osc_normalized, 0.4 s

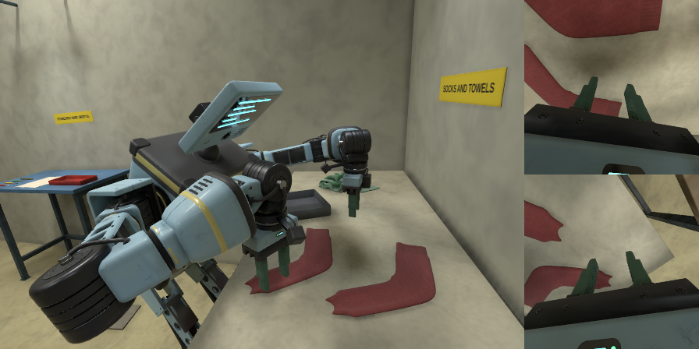R 463 -211 976, 0 0 -100, -29 -96 1, 47. L 541 167 976, -1 0 -100, -3 100 0, 45. Base. Camera 697 -600 1326, -51 82 -28, 86 50 -9

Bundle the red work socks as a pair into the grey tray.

[0.312, 0.377, -0.161, 0.005, 0.004, -0.559, 0.28, 0.555, 0.213, -0.126, -0.001, -0.006, 0.036, 0.27, 0.000, 0.000, 0.000]
